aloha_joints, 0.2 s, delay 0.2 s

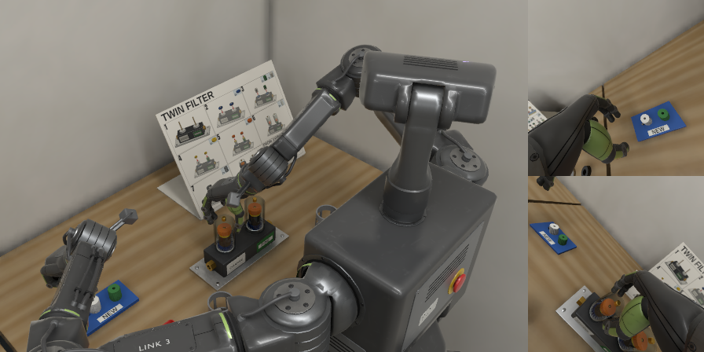R joints 104 25 -118 116 -129 62 -85, 462 -34 959, 0 0 -100, 98 21 0, 52, tips 15 13 124, 25 80 125, 7 80 125, -10 43 56, -22 42 51. L joints 86 63 -94 108 53 -64 65, 527 305 971, 0 0 -100, -99 -17 0, 47, tips 15 -16 124, 24 -78 125, 6 -77 125, -10 -40 66, -22 -39 60. Torso joints 455. Base. Camera -261 610 1862, 53 -57 -62, -73 -69 1
[1.509, 1.104, -1.645, 1.889, 0.921, -1.122, 1.131, 0.49, 0.015, -0.016, 0.124, 0.024, -0.078, 0.125, 0.006, -0.077, 0.125, -0.010, -0.040, 0.066, -0.022, -0.039, 0.060, 1.822, 0.433, -2.056, 2.028, -2.251, 1.074, -1.490, 0.54, 0.015, 0.013, 0.124, 0.025, 0.080, 0.125, 0.007, 0.080, 0.125, -0.010, 0.043, 0.056, -0.022, 0.042, 0.051, 0.455, 0.000, 0.000, 0.000]

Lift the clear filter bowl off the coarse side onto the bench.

[1.511, 1.104, -1.644, 1.889, 0.923, -1.123, 1.130, 0.49, 0.015, -0.016, 0.124, 0.024, -0.078, 0.125, 0.006, -0.077, 0.125, -0.010, -0.040, 0.067, -0.021, -0.039, 0.059, 1.747, 0.175, -1.950, 1.820, -1.974, 1.624, -0.810, 0.59, 0.015, 0.011, 0.124, 0.024, 0.083, 0.125, 0.007, 0.082, 0.125, -0.011, 0.041, 0.064, -0.021, 0.038, 0.058, 0.454, 0.000, 0.000, 0.000]
